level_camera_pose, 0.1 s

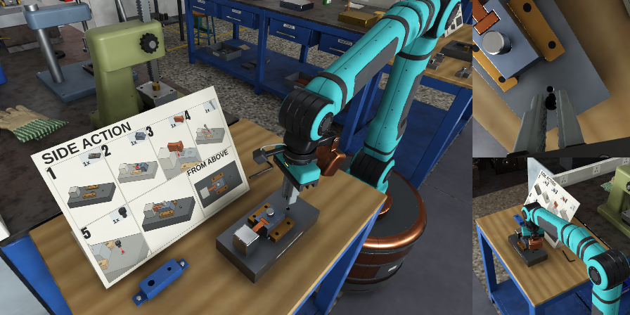R 140 517 487, 0 100 0, -41 0 91, 12. Base. Camera 603, 2 64 77, 100 -3 0
R535629372500600500459500591012 B500500500

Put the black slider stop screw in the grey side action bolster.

R536633372500600500459500591000
